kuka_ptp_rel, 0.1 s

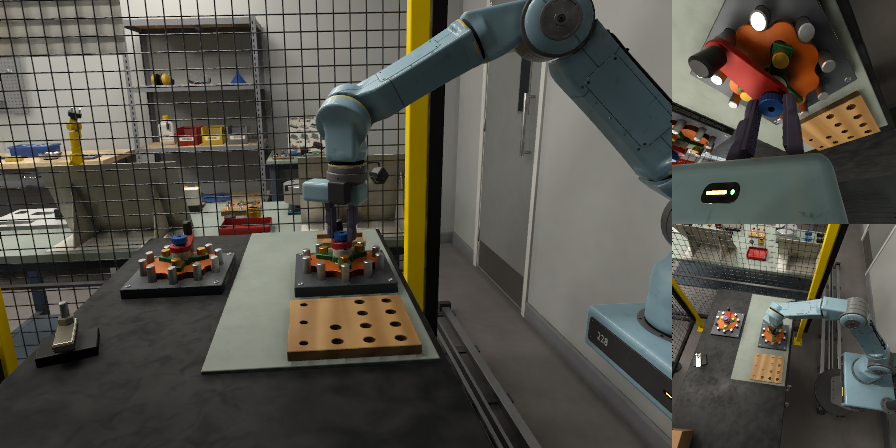R joints 12 36 4 83 -22 71 -87, 624 -97 81, 0 0 -100, -86 50 0, 26. Torso joints 587. Base. Camera 683 694 318, -5 -96 -27, -100 6 -3

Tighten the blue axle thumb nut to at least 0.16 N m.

PTP_REL {A1 -0.72, A2 0.11, A3 -1.01, A4 -0.21, A5 0.64, A6 0.12, A7 3.74}
GRIP(0.0)
